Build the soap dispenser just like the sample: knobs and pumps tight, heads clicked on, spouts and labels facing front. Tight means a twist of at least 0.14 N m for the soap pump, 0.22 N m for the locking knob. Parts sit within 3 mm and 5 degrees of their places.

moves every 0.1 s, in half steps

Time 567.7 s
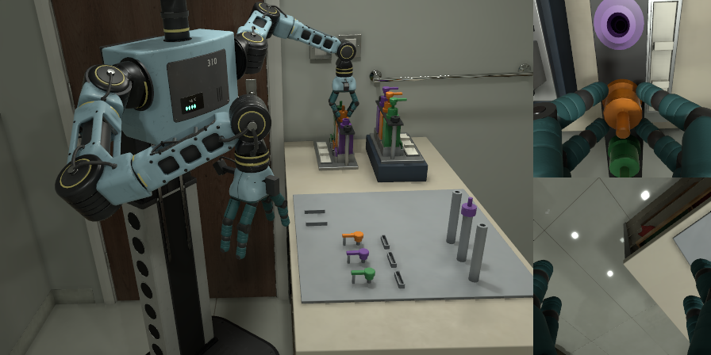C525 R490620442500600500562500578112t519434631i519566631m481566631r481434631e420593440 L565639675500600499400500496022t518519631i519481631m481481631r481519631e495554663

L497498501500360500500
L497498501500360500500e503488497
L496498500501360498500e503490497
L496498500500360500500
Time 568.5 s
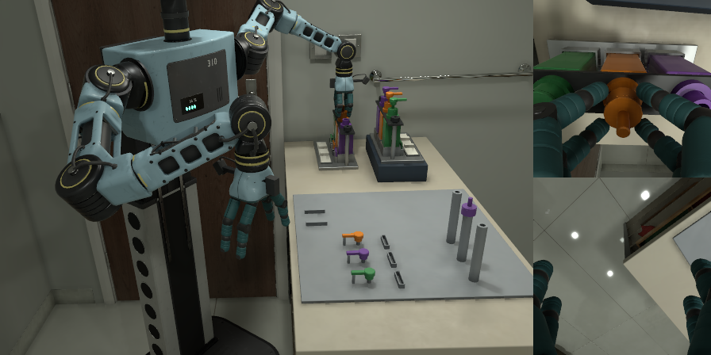C525 R490620442500600500562500578112t519434631i519566631m481566631r481434631e420593440 L564639676500600500511500401022t518519631i519481631m481481631r481519631e498549661

L498498499500360500500
L498498499502360501500
L496498499500372500500
L497498497500388500500
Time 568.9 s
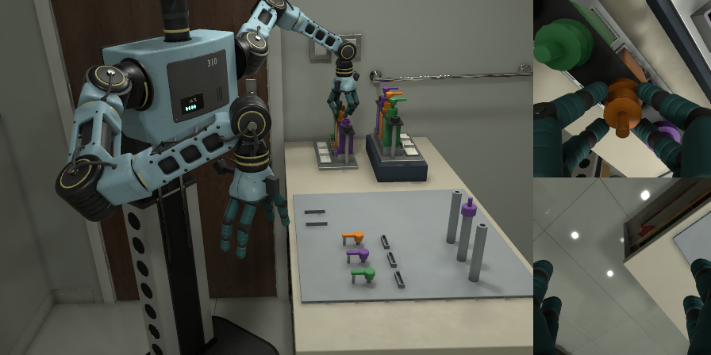C525 R490620442500600500562500578112t519434631i519566631m481566631r481434631e420593440 L564639676500600501580500440022t518519631i519481631m481481631r481519631e500545659

L496498499500424500500
L496498499500458500500
hold
hold
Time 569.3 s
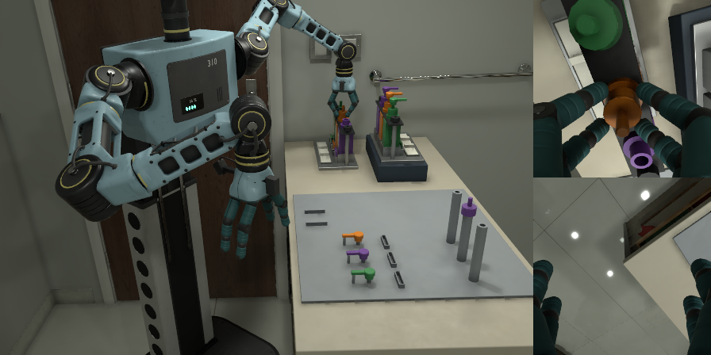C525 R490620442500600500562500578112t519434631i519566631m481566631r481434631e420593440 L564639675500600501595500470022t518519631i519481631m481481631r481519631e501544658

hold
hold
Lt500494500i500505500m500504500r500495500
hold
Lt500494500i500505500m500505500
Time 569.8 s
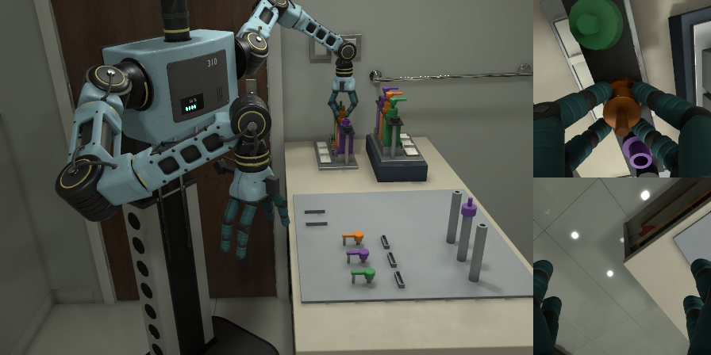C525 R490620442500600500562500578112t519434631i519566631m481566631r481434631e420593440 L564639675500600501595500470014t518515632i519484631m481484631r481516631e501544658

Lt500499500i500505500m500505500r500495500
Li500502500r500495500
Li500500499m500505500r500495500
Lt500497499i500503499m500502499r500498499
Lt500492497i500510497m500507497r500493497
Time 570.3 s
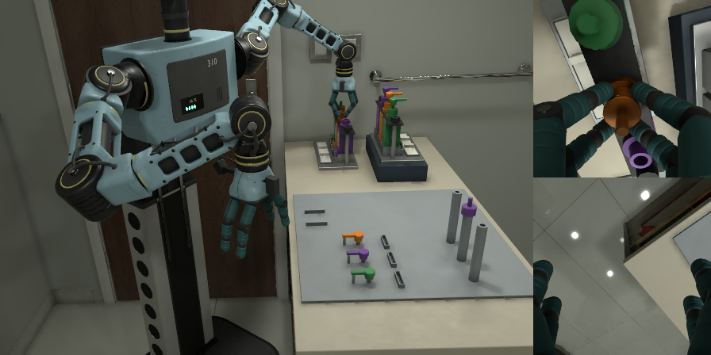C525 R490620442500600500562500578112t519434631i519566631m481566631r481434631e420593440 L564639675500600500595500470013t518515632i519485631m481487631r481513632e501544658

Lt500490496i500514495m500510495r500489495
hold
Li500511495m500510496
hold
L497498501500502500500
L497498501500516500500m500509497
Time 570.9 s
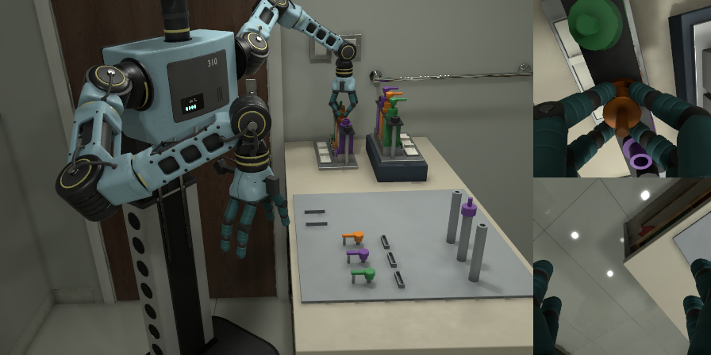C525 R490620442500600500562500578112t519434631i519566631m481566631r481434631e420593440 L564639675500600500595500469009t519512631i519487631m481489630r481511630e501544658

L498498499500536500500
L498498499500560500500
L498500499500580500500
L496500500500600500500i500513495
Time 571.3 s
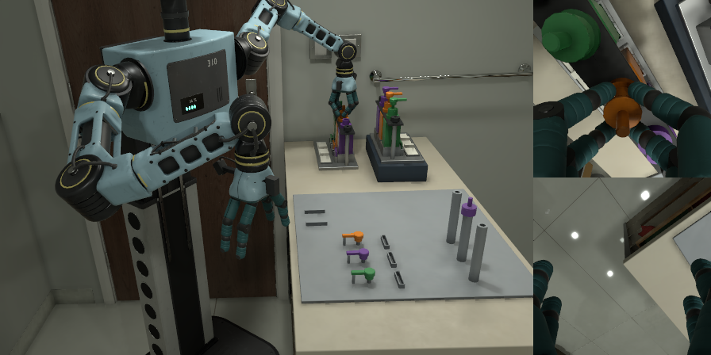C525 R490620442500600500562500578112t519434631i519566631m481566631r481434631e420593440 L565639675500600500578500438009t519512631i519487631m481490630r481511630e501545659

L496500500501614498500t499491497i500514494m500510496r500489495
L498500499501624498500t499490496i500516493m500511494r500488494
L498500499500626500500m500512494r500487494
L498500499500628500500i500517493
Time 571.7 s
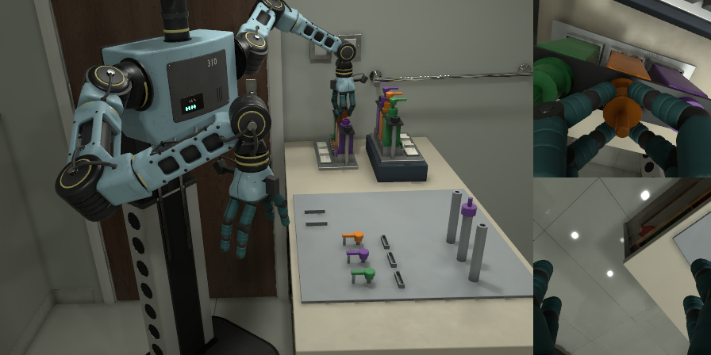C525 R490620442500600500562500578112t519434631i519566631m481566631r481434631e420593440 L565639675501600501519501402008t519512630i519487631m481490630r481510630e499548660

L498500499500628500500m500511495
L498500499498628499500
L496500499500628500500
L496500499500628500500
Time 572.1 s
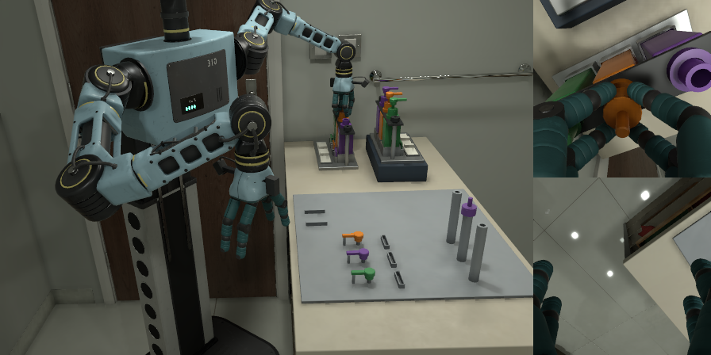C525 R490620442500600500562500578112t519434631i519566631m481566631r481434631e420593440 L565639675501600500455500411008t519512630i519487631m481490630r481509630e497550661

L496498499500628500500
L498498499499628502500
L496500499499628502500
L496500499500628500500
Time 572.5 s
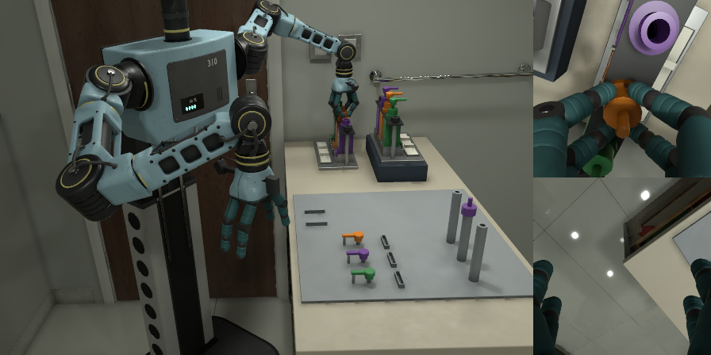C525 R491620442500600500562500578112t519434631i519566631m481566631r481434631e420593440 L565639675500600499403500475008t519512630i519487631m481490630r481509630e496553662

L496500499500628500500
L496500499500628500500
L496498499500628500500
L496498499500628500500
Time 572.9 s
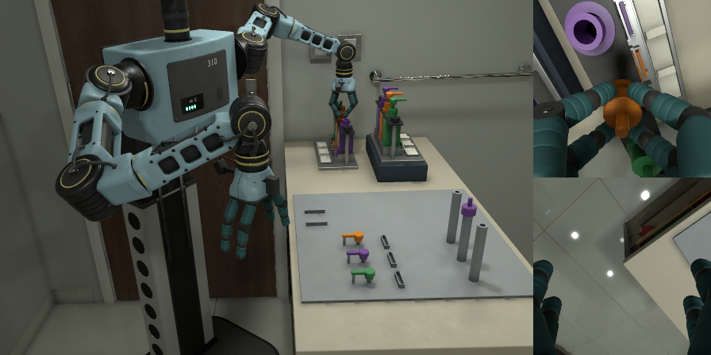C525 R490620442500600500562500578112t519434631i519566631m481566631r481434631e420593440 L565639675500600499412500547008t519512630i519488631m481490630r481509630e495555663

L496500499500628500500
L496500499500628500500
L496500500500628500500
L496500500500628500500
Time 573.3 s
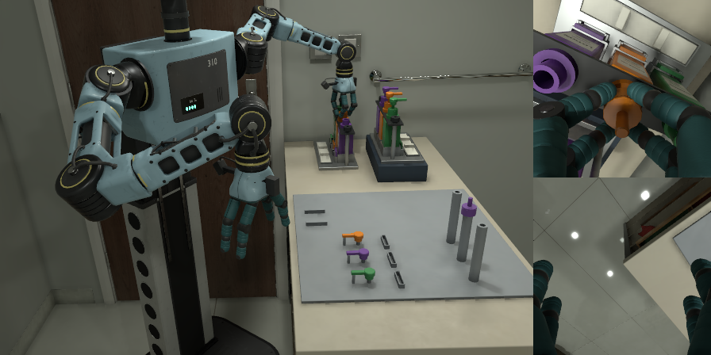C525 R490620442500600500562500578112t519434631i519566631m481566631r481434631e420593440 L565640675499600499468501595008t519512630i519488631m481490630r481509630e494557663

L496500500500628500500
L496498500500628500500
L496498500501628498500
L496500500501628498500
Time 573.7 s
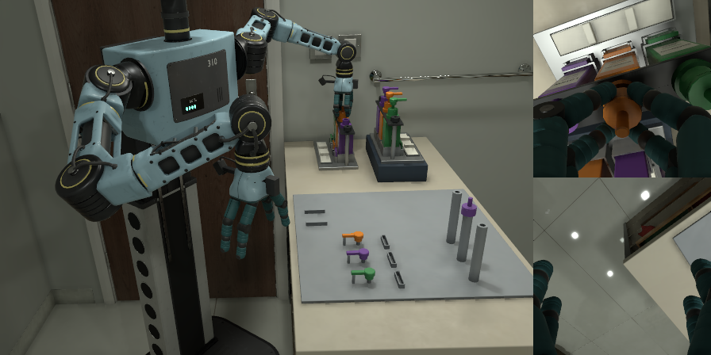C525 R490620442500600500562500578112t519434631i519566631m481566631r481434631e420593440 L564640675499600500541501591008t519512630i519488631m481490630r481509630e494558663

L498500499501628498500i501517492m501511495r501489495
L498500499500610500500i501516492m501511495r501489495
L498500499500588500500
L498500499500554500500
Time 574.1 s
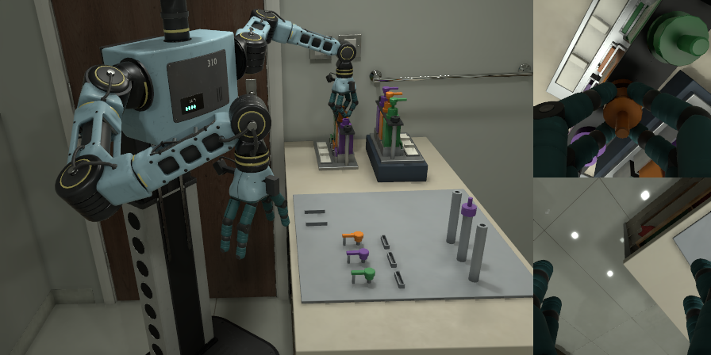C525 R490620442500600500562500578112t519434631i519566631m481566631r481434631e420593440 L564640675499600500586501551008t519512630i519488630m481490630r481510630e494559664

L498498499501528498500
hold
L496498500
L496498500500500500500
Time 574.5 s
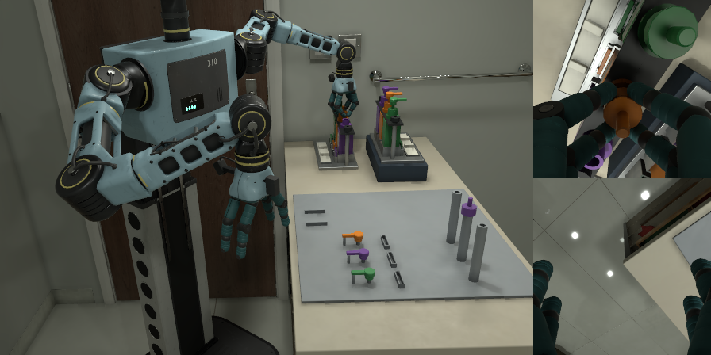C525 R490620442500600500562500578112t519434631i519566631m481566631r481434631e420593440 L564640675500600501590500544008t519512630i519488630m481490630r481510630e493560664

Lt499494498i501512495m501506497r501493497
L498498499t499496499i501507498m501504499r501496499
Lt500499500i500501500m500501500r500499500
Lt500501500i500499500m500499500r500501500
Lt500503500i500497500m500497500r500503500
Lt500504499i500496499m500496499r500504499
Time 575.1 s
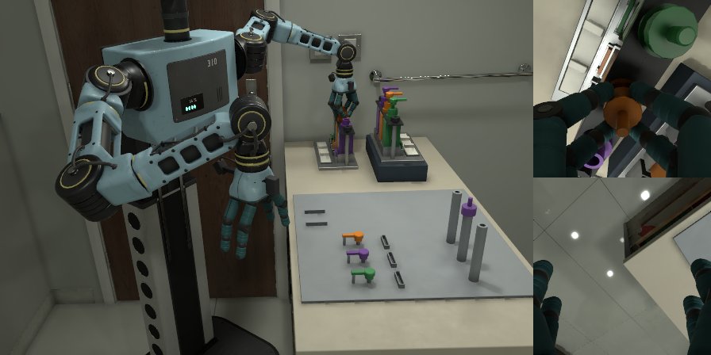C525 R490620442500600500562500578112t519434631i519566631m481566631r481434631e420593440 L564640675499600501590500544012t519514631i519485631m481489630r481512630e493560664

Lm500496500
Lt500503500r500503500
Li500499500r500503500
L496498500500494500500t500501500i500501500
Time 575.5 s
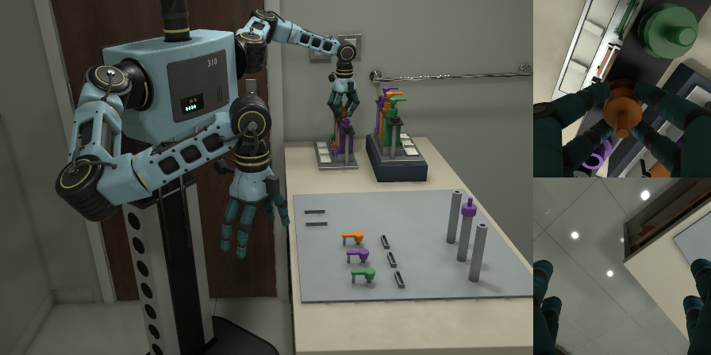C525 R490620442500600500562500578112t519434631i519566631m481566631r481434631e420593440 L564640675499600501590500544019t519518631i519482630m481485630r481515630e493560664

L496498500500480500500i500501500r500501500
L497498501500460500500
L498498499500440500500r500499500
L498498499500424500500
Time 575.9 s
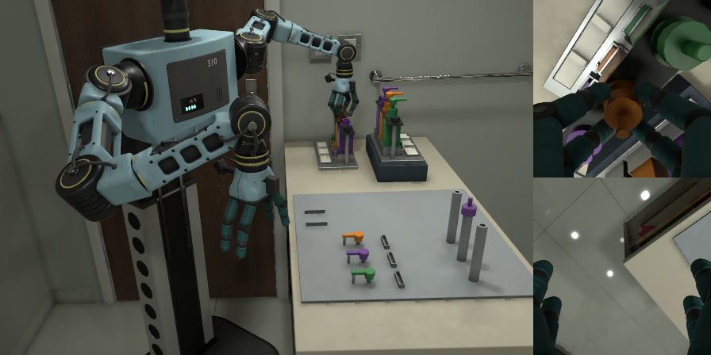C525 R490620442500600500562500578112t519434631i519566631m481566631r481434631e420593440 L564640675499600500576500565018t519518630i519483630m481485630r481516630e494559664

L498498499500412500500i500499500m500498500r500501500
L498498499500402500500
L497498501500388500500
L497498501500378500500r500501501
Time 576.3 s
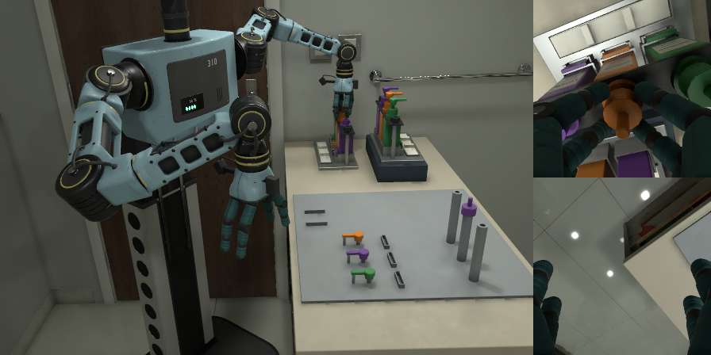C525 R490620442500600500562500578112t519434631i519566631m481566631r481434631e420593440 L565640675499600500527500596019t519518630i519482630m481483630r481517630e494558663

L497498501500372500500t499501501i500499501m500499501r500502501
L496498500500370500500m500498501
L496498499500370500500e501492498
L496498499500370500500e501492498
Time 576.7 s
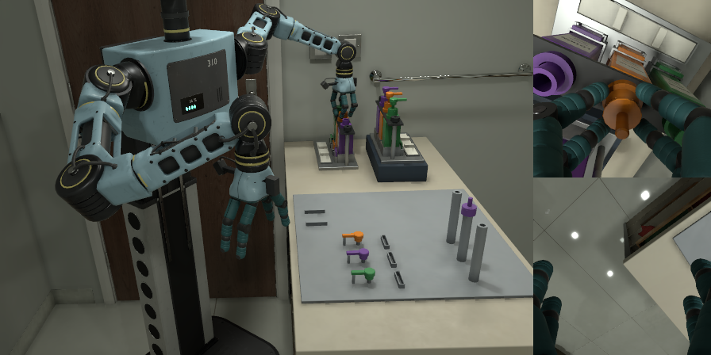C525 R490620442500600500562500578112t519434631i519566631m481566631r481434631e420593440 L565640675499600499453500588021t518519631i519481631m481482631r481518631e495556663

L496498499500368500500e503492499
L496498500500368500500
L496498500500368500500
L496498499500370500500
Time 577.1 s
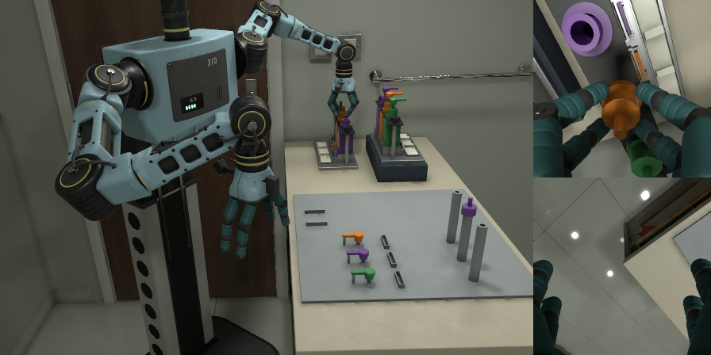C525 R490620442500600500562500578112t519434631i519566631m481566631r481434631e420593440 L565640675500600499405500531021t518519631i519481631m481481631r481518631e496554662

L498498499500370500500
L498498499500370500500
L498498499501370498500
L498500499501370498500
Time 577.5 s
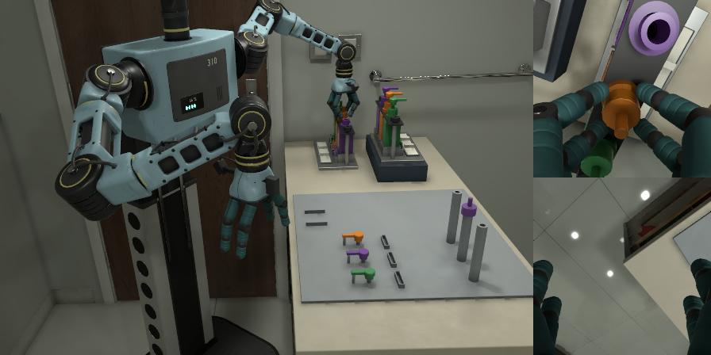C525 R490620442500600500562500578112t519434631i519566631m481566631r481434631e420593440 L565640675500600499406500465021t518519631i519481631m481481631r481518631e497551662

L496500499500368500500
L497500501500374500500
L498498499500386500500
L498498499500410500500
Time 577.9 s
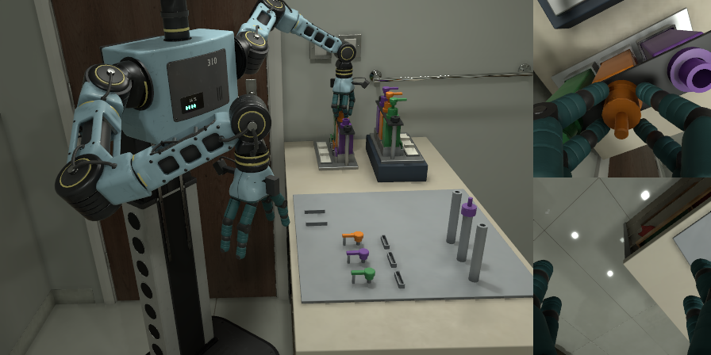C525 R490620442500600500562500578112t519434631i519566631m481566631r481434631e420593440 L565640675500600500460500408021t518519631i519481631m481481631r481518631e499548660

L496496499500446500500
hold
hold
hold
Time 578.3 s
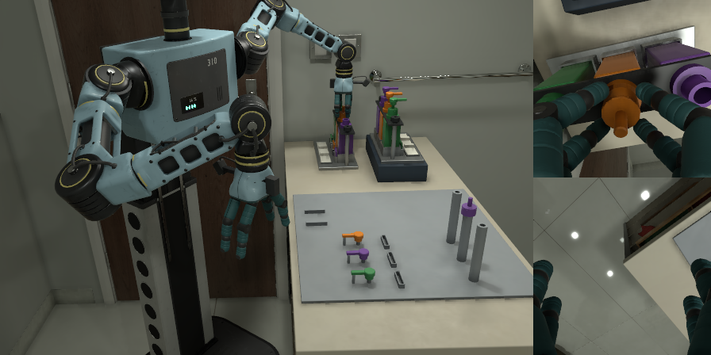C525 R490620442500600500562500578112t519434631i519566631m481566631r481434631e420593440 L565640675500600500476500403021t518519631i519481631m481481631r481518631e499547660

hold
L498500499t500495500i500505500m500505500r500496500
hold
Lt500495500i500505500
Lt500495500i500505500m500505500r500496500
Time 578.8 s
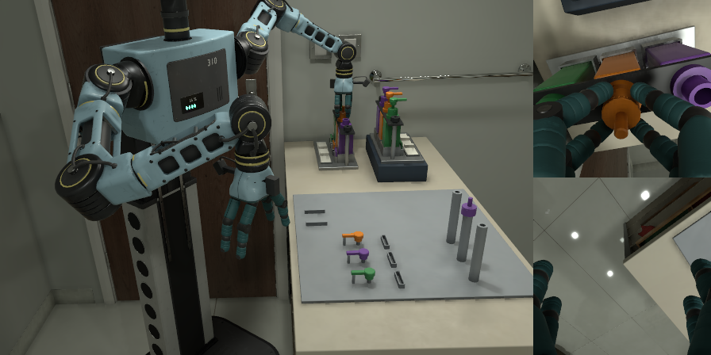C525 R490620442500600500562500578112t519434631i519566631m481566631r481434631e420593440 L565640675500600500476500403013t518514631i519485631m481485631r481515631e499547660

Lt500494500i500500499m500505500r500496501
Lt500494500m500505500
Lt500493499i500499499m500506499r500501500
Lt500493499m500507499
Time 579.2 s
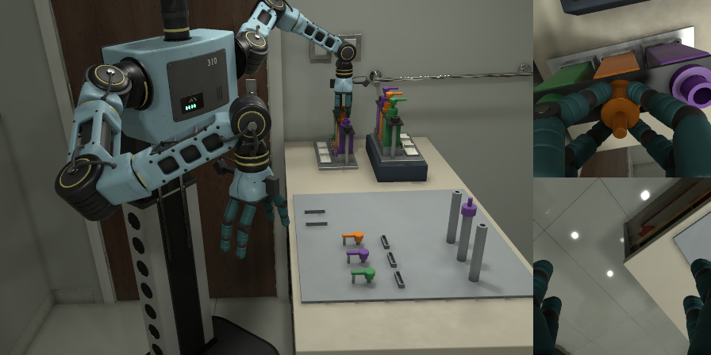C525 R490620442500600500562500578112t519434631i519566631m481566631r481434631e420593440 L565640675500600500476500403010t519510632i519484631m481486632r481513631e499547660

Lm500508499
Lt500494499
Lm500509498
Lt499492497i500506498m500510496r500494498
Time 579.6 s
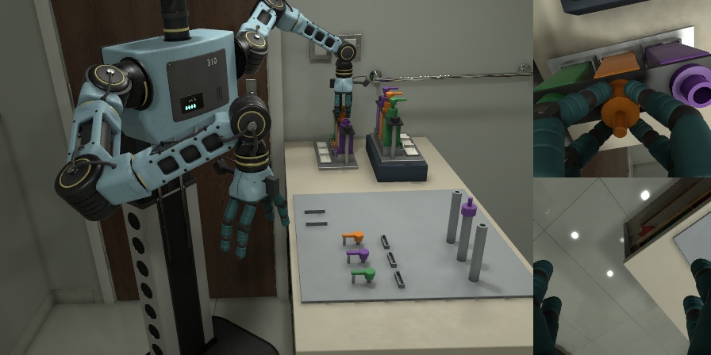C525 R490620442500600500562500578112t519434631i519566631m481566631r481434631e420593440 L565640675500600500476500403009t519509633i519484631m481488633r481514631e499547660

Lt499488494i500513495m500517492r500486495
L497500501500512500500t499484491i500519491m500523487r500480491
L497498501501528498500i500518492m500522488r500484492
L499498502501550498500t499485493m500522489r500484493
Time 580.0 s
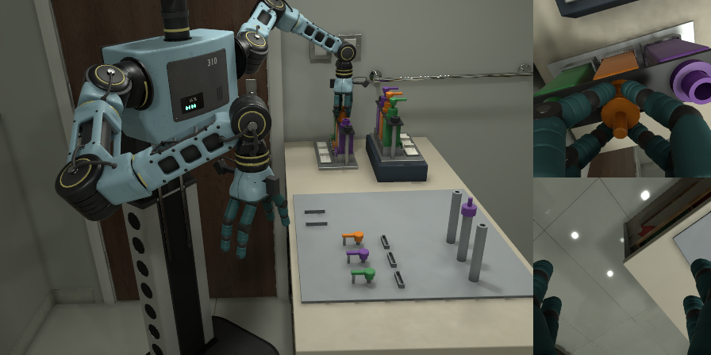C525 R491620442500600500562500578112t519434631i519566631m481566631r481434631e420593440 L565640675500600500470500405003t520506631i519487630m481491631r481509629e499547660

L499498502500570500500r500485493
L498498499500590500500
L498500499500604500500
L498500499500614500500
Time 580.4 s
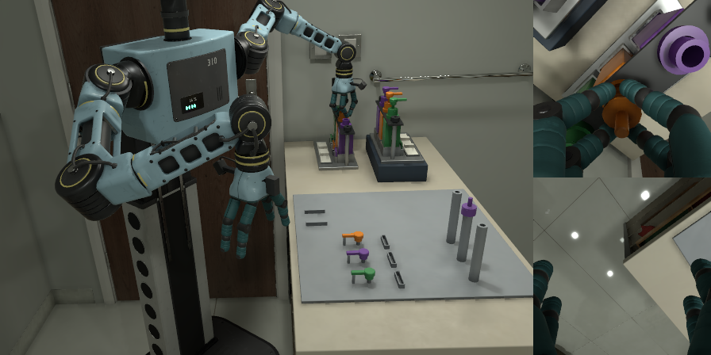C525 R490620442500600500562500578112t519434631i519566631m481566631r481434631e420593440 L565640676500600500424500435002t521505631i519487630m481493631r481508629e498549661

L498500499500618500500
L496500499500616500500
L496500499500612500500
L496500499500602500500
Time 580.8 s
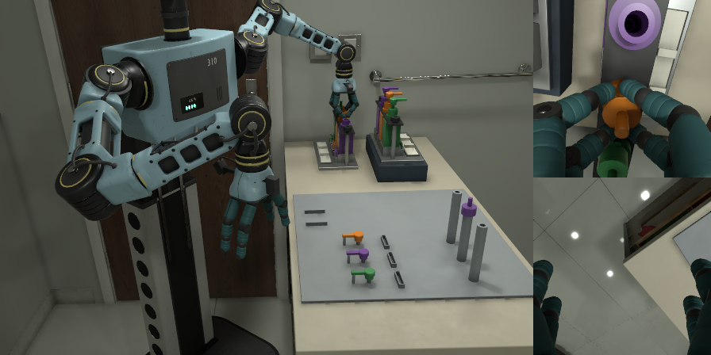C525 R490620442500600500562500578112t519434631i519566631m481566631r481434631e420593440 L565640675500600500400500496002t521505631i519487630m481494631r481508629e497552662

L498500499500594500500
L498500499500582500500
L498500499500570500500
L496498499500556500500
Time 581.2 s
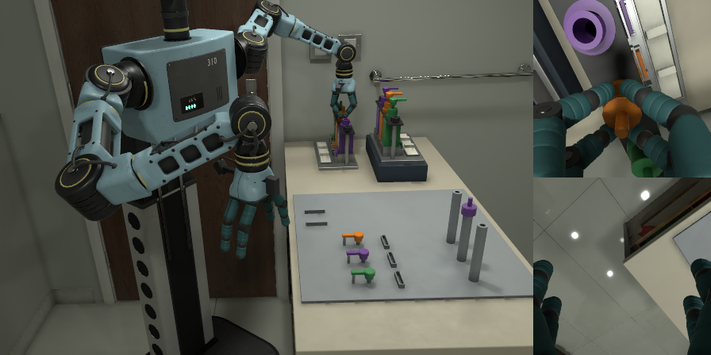C525 R490620442500600500562500578112t519434631i519566631m481566631r481434631e420593440 L565640675500600499409500542002t521505631i519487630m481494631r481508629e496553662

L496498499500542500500
L496500499500534500500
L496500499500530500500
L496500499500530500500
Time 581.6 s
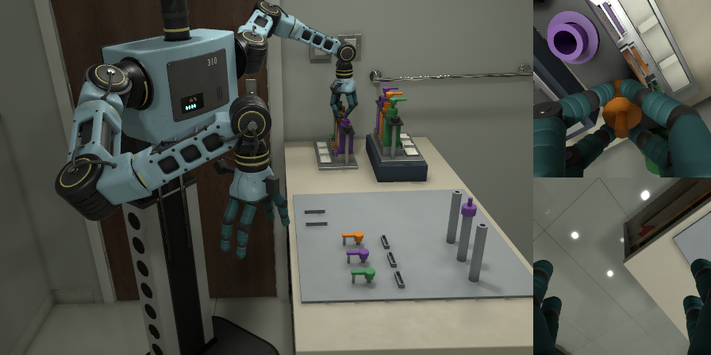C525 R490620442500600500562500578112t519434631i519566631m481566631r481434631e420593440 L565640675500600499419500558002t521505631i519487630m481494631r481508629e496554662

L496498499500530500500
L496498499500530500500
L496500499500528500500
L496500500500528500500
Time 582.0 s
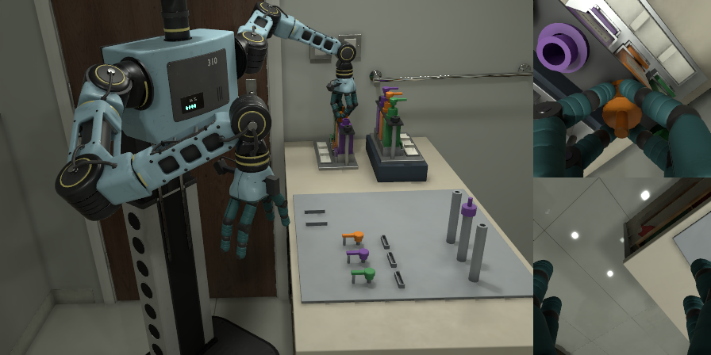C525 R491620442500600500562500578112t519434631i519566631m481566631r481434631e420593440 L565640675500600499432500573002t521505631i519487630m481494631r481508629e496554663

L496500500500528500500
L496498500500530500500
L496498499500530500500
L498500499500530500500
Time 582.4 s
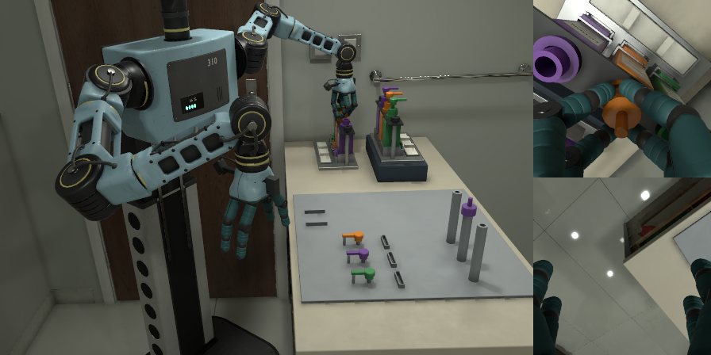C525 R491620442500600500562500578112t519434631i519566631m481566631r481434631e420593440 L565640675499600499445500584002t521505631i519487630m481494630r481508629e495555663

L496500499500530500500
L496500500500530500500
L496498500500530500500
L496498500500530500500
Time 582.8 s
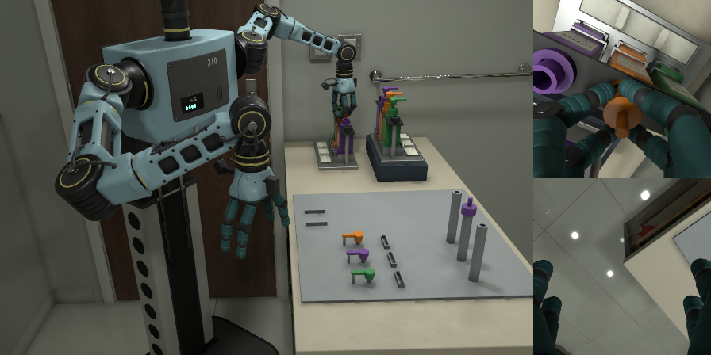C525 R491620442500600500562500578112t519434631i519566631m481566631r481434631e420593440 L565640675499600499461501592001t522504631i519487630m481495630r481508629e495555663

L496500500500530500500
L496500500500524500500
L496500500502518501500
L496500499502514501500
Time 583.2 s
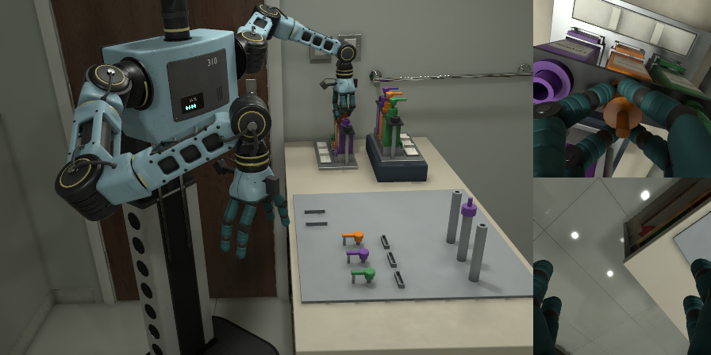C525 R490620442500600500562500578112t519434631i519566631m481566631r481434631e420593440 L565640675499600499473500596001t522504630i519487630m481496630r481508629e495556663

L498498499500498500500
hold
hold
hold
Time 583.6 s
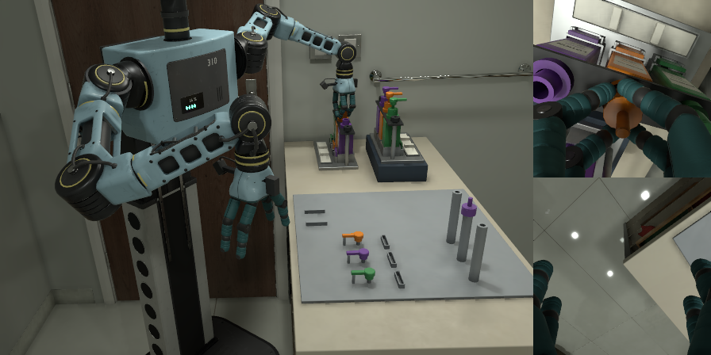C525 R490620442500600500562500578112t519434631i519566631m481566631r481434631e420593440 L565640675499600499471501596001t522504630i519487630m481496630r481507629e495556663

hold
L496498500500504500500
L496498500500506500500
L496498500500508500500
L496498500500508500500
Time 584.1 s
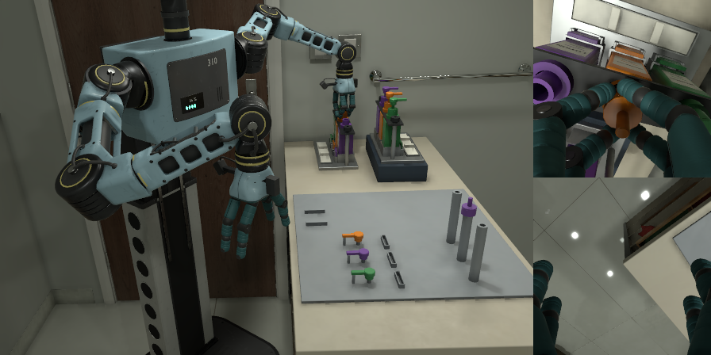C525 R491620442500600500562500578112t519434631i519566631m481566631r481434631e420593440 L565640675499600499474501597000t522503630i519487630m481497630r481507629e495556663

L496498500500510500500
L496498500500510500500
L498498499500508500500
L496498499500498500500
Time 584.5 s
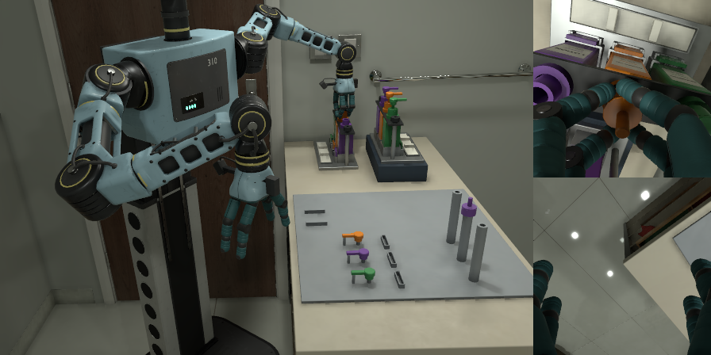C525 R490620442500600500562500578112t519434631i519566631m481566631r481434631e420593440 L565640675499600499479501598000t522503630i519487630m481497630r481507629e495556663

hold
L496498500
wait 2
L496498500500502500500
L497498501500504500500
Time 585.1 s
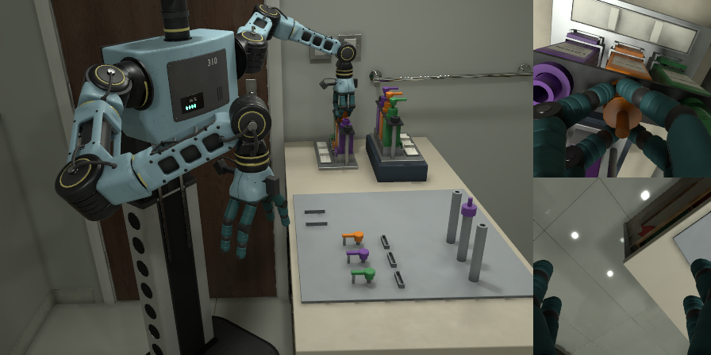C525 R490620442500600500562500578112t519434631i519566631m481566631r481434631e420593440 L565640675499600498476501597000t522503630i519487630m481497630r481507629e495556663

L497498501500506500500
L496498499500508500500
L496498499502508501500
hold
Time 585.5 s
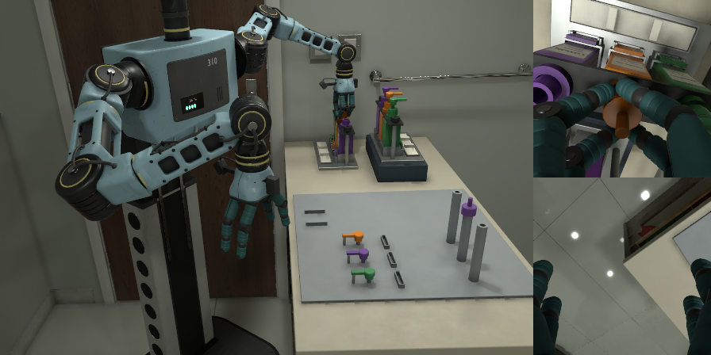C525 R491620442500600500562500578112t519434631i519566631m481566631r481434631e420593440 L565640675500600498480501598000t522502630i519487630m481497630r481507629e495556663

L496498500500506500500
L496498500500504500500
hold
hold
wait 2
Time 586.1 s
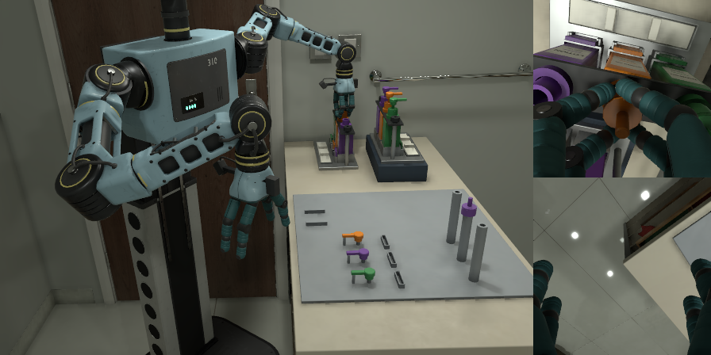C525 R491620442500600500562500578112t519434631i519566631m481566631r481434631e420593440 L565640675500600499482501598000t522502630i519487630m481497630r481507629e495556663

L496498500500504500500
L496498500500506500500
L496498500500508500500
L496498500502508501500
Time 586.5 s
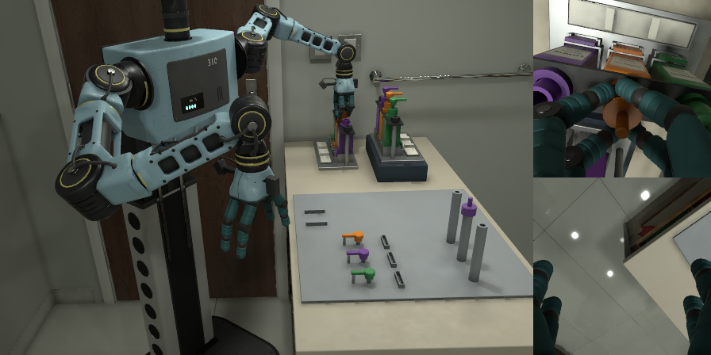C525 R491620442500600500562500578112t519434631i519566631m481566631r481434631e420593440 L565641675500600498484501599000t522502630i519487630m481497629r481507629e495556663

L496498500502508501500
L496498499500508500500
L496498499499508502500
hold
